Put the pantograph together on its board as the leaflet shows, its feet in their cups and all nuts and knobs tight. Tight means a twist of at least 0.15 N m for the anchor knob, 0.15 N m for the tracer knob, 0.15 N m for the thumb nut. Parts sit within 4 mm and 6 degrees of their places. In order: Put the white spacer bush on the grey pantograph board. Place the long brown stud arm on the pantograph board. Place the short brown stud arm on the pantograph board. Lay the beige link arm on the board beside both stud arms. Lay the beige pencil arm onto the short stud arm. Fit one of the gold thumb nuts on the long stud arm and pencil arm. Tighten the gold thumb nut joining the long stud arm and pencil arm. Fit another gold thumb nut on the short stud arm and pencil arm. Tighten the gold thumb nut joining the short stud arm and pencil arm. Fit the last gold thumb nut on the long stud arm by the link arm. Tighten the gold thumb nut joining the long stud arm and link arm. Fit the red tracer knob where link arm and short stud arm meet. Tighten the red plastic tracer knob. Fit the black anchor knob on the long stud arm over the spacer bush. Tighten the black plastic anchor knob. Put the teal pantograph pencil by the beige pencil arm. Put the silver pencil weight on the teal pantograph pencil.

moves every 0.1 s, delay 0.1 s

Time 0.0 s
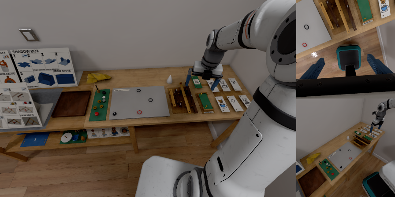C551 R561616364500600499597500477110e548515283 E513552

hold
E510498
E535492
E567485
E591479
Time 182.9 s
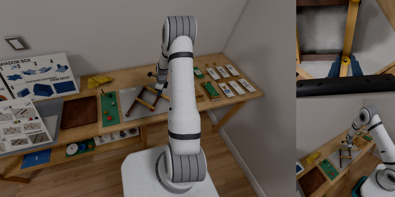C552 R521687405502600500538499593024e524552356 E486553

hold
R500500500500507500500
R500500500500522500500
R500500500501534500500
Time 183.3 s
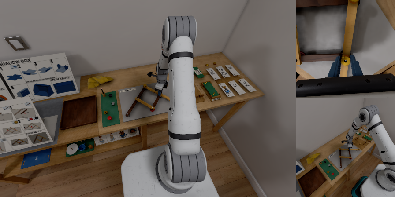C552 R521687405502600500542499591024e524552356 E486553

R499500500501538500500
R499500500500538500500
R500500500500539500500
R500500500501539500500
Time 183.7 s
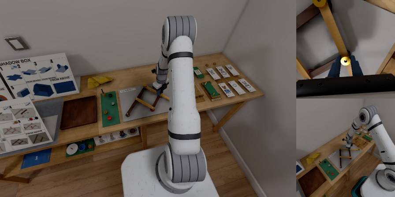C552 R520687405502600499582499557024e523552356 E486553

R500500500501539500500
R500500500500539500500
R500500500500539500500
R500500500501538500500
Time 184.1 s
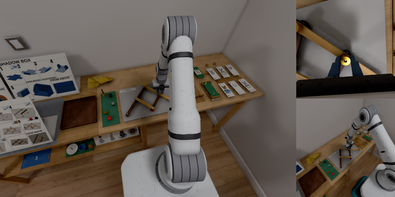C552 R520687406501600499600499503024e523552356 E486553

R500500500501538500500
R500500500500539500500
R500500500500539500500
R500500500501539500500
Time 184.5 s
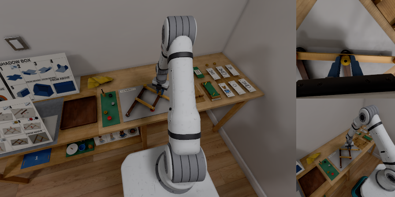C552 R520687406501600499586499448024e523552356 E486553

R500500500501539500500
R500500501500539500500
R500500501500539500500
R500500501501539500500
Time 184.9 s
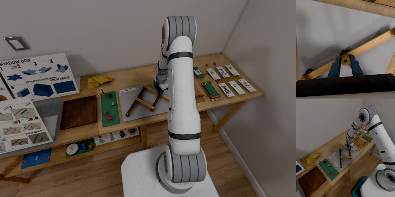C552 R520687407501600499544499410024e523552356 E486553

R500500500501538500500
R500500500501538500500
R500500500501539500500
R500500500501539500500
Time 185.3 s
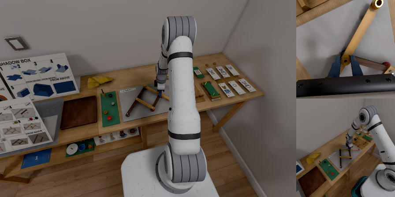C552 R521687407500600499488499401024e523552356 E486553

R500500500501539500500
R500500500501539500500
R500499500501537500500
R500499500500524500500
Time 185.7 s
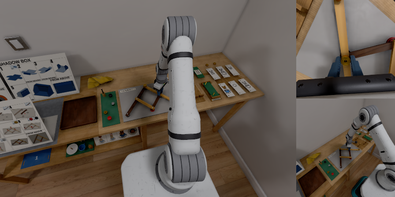C552 R521687407500600500436500423024e523552356 E486553

R500500500500509500500
hold
hold
R500500500500500500515
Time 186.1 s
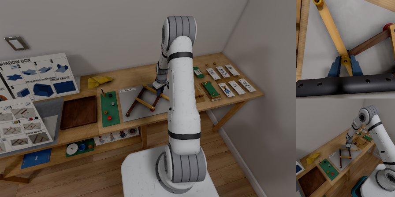C552 R522687407500600500421500439024e523552356 E486553

R500500500500500500514
hold
hold
hold
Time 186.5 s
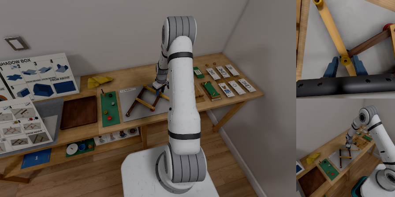C552 R522687407500600500421500439038e523552356 E486553

hold
R500499500500489500500
R500499499500465500500
R500500499499447500500
R501500500499440500500
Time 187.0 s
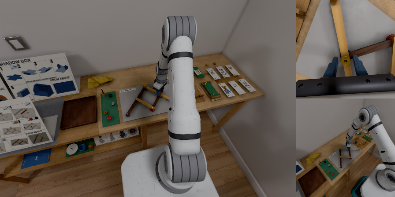C552 R521687407500600500445500416038e523552356 E486553

R501500500500439500500
R500500500500439500500
R500500499499440500500
R500500500499440500500
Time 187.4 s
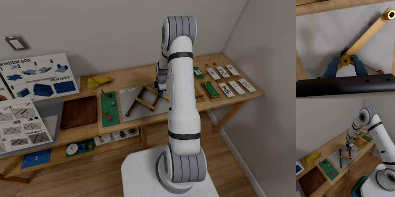C552 R520687407501600500531500405038e523552356 E486553

R500500500499439500500
R500499500500439500500
R500499500500439500500
R500500499499439500500
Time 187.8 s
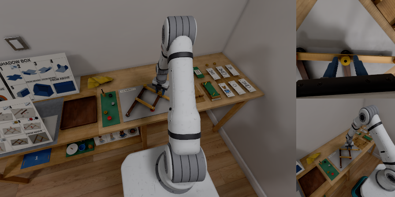C552 R520687406501600500594499465038e523552356 E486553

R500500499499439500500
R500500500500440500500
R500500500500451500500
R500500500500474499500
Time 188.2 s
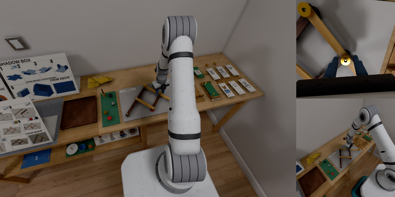C552 R521687405501600500587499549038e524552356 E486553

R500500500500492499500
R500499500
hold
hold
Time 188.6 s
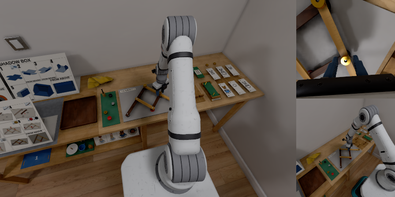C552 R521687405502600500579498561038e523552356 E486553

hold
R500500500500500500494
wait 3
R500500500500500500494
hold
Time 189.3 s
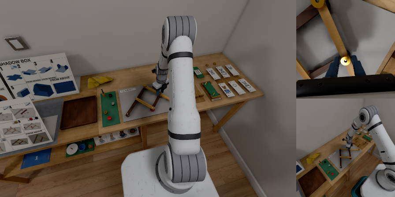C552 R521687405502600500579498561032e523552356 E486553

R500500500500500500494
hold
hold
hold
R500500500500500500494
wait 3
R500500500500508501500
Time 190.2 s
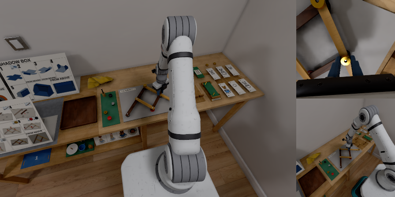C552 R521687405502600500579498561024e523552356 E486553

R500500500500523501500
R500500500500535500500
R500500500500540500500
R500500500501541500500
